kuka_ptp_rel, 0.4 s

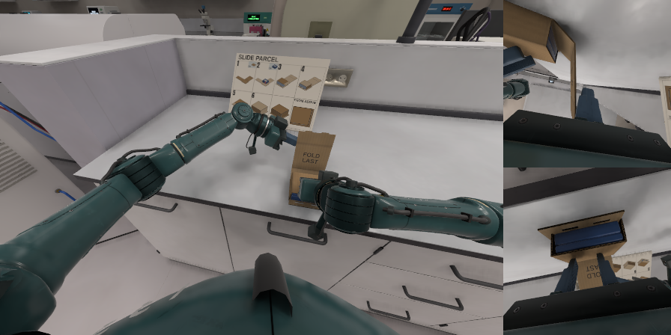R joints 67 44 -83 139 19 -100 90, 438 -143 953, 79 -7 -61, 9 100 0, 36. L joints 69 11 -62 62 111 -56 -57, 570 -113 995, 2 -91 -42, 100 2 0, 0. Torso joints 369. Base. Camera 112 7 1303, 73 6 -68, 8 -100 0

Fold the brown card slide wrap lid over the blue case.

L: PTP_REL {A1 -1.58, A2 1.79, A3 1.65, A4 4.85, A5 1.83, A6 -3.11, A7 -1.52}
L: GRIP(0.4)
